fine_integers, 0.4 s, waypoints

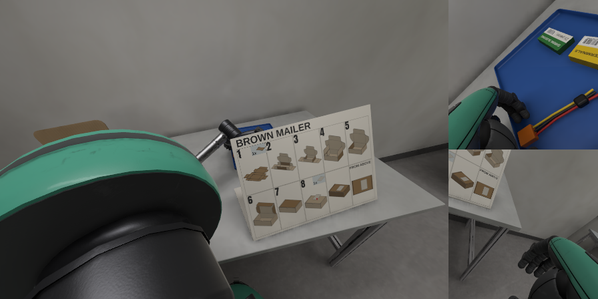R 441 -241 954, 14 10 -98, 81 56 17, 42, tips 15 18 124, 21 75 125, 4 75 125, -12 76 122, -28 78 109. L 405 524 821, 0 0 -100, -53 -85 0, 42, tips 15 -18 124, 23 -74 125, 6 -76 125, -10 -40 66, -21 -39 59. Base. Head 57 34. Camera 113 74 1286, 36 69 -63, 83 -54 -12
44102,-24057,95362,14140,27077,2414,4179,1482,1840,12416,2102,7506,12521,382,7533,12536,-1221,7612,12203,-2756,7755,10912,40472,52424,82127,-30146,8721,-20,4197,1500,-1775,12410,2344,-7389,12497,618,-7556,12475,-961,-3970,6583,-2121,-3896,5914,0,0,0,9987,6005

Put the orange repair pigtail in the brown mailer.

44109,-24051,95359,14140,27076,2413,4212,1477,1842,12415,2068,7563,12546,382,7530,12559,-1219,7616,12200,-2747,7775,10914,40471,52419,82133,-30148,8722,-20,3126,1505,-2323,12434,2348,-6843,12527,617,-6913,12502,-963,-3976,6563,-2121,-3896,6014,25,-7,-5,9981,6006
